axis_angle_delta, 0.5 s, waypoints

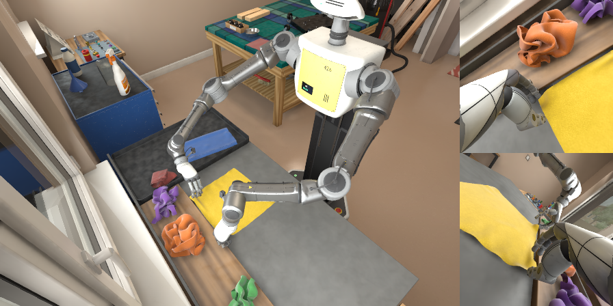R 727 -132 41, 19 33 -92, -4 94 33, 36, tips 14 24 134, 25 77 136, 7 77 136, -11 76 132. L 721 137 43, -43 -11 -90, -90 -1 43, 35, tips 14 -25 134, 25 -76 136, 7 -75 136, -11 -73 131. Base. Camera 975 611 1061, -37 -59 -72, -81 58 -7

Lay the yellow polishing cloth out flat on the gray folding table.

right position: -2.7 -2.7 4.8; rotation: -0.66 0.02 -0.75 10.7; gripper: 3.7; thumb: 0.0 0.0 0.0; index: 0.0 0.0 0.0; middle: 0.0 0.1 0.0; ring: 0.0 0.0 -0.1
left position: -2.9 2.4 4.4; rotation: 0.02 -1.00 -0.02 13.5; gripper: 3.6; thumb: 0.0 0.0 0.0; index: -0.1 -0.1 -0.1; middle: 0.0 -0.2 -0.1; ring: 0.0 -0.5 0.0
base: 0.0 0.0 0.0
